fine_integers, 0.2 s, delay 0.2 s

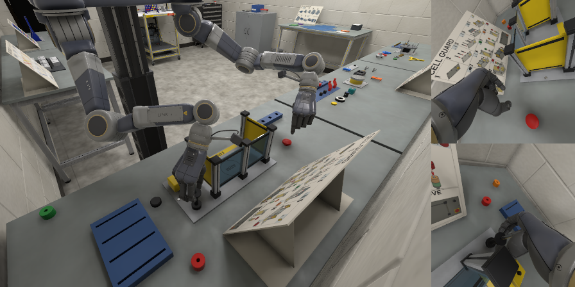R 550 -114 84, 0 0 -100, 40 -92 0, 30, tips 13 24 124, 24 68 125, 6 68 125, -10 43 56, -22 42 50. L 575 334 134, 0 0 -100, -50 86 0, 17, tips 15 -25 124, 15 -69 125, 6 -44 74, -10 -40 66, -21 -39 60. Base. Camera 875 -306 568, -60 50 -63, 64 77 0
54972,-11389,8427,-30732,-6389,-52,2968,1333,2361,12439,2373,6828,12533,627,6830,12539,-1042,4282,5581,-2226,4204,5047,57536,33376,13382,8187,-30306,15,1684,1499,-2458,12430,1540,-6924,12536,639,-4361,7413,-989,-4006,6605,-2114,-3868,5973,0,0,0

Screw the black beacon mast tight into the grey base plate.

54957,-11400,8374,-29826,-9870,29,4172,1382,1708,12443,2380,7561,12533,624,7567,12556,-1036,4210,5683,-2171,4161,5078,57564,33380,13370,8186,-30306,9,1613,1485,-2471,12429,1596,-6901,12531,635,-4372,7435,-992,-4012,6602,-2087,-3861,5980,7,-1,0
